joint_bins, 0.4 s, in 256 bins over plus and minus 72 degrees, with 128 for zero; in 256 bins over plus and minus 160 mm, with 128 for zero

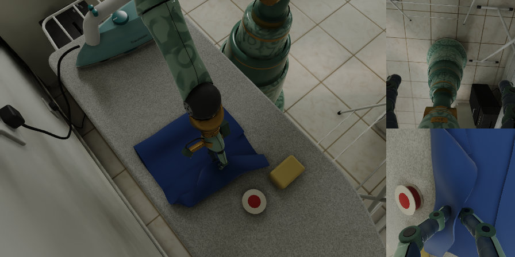R joints 39 108 -69 100 -86 24 0, 307 -511 920, 52 -12 -85, -85 1 -52, 0, tips 0 -4 97, 0 4 99. L joints 108 13 -72 91 -75 110 -8, 357 -25 1143, 0 0 -100, 0 -100 0, 83, tips 0 50 96, 0 -49 97. Torso joints 386. Camera 383 -651 1533, -27 23 -94, 63 77 1

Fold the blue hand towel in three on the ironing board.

128 128 128 128 128 128 128 2 128 128 128 128 128 128 128 128 128 128 128 128 128 255 128 128 128 128 128 128 128
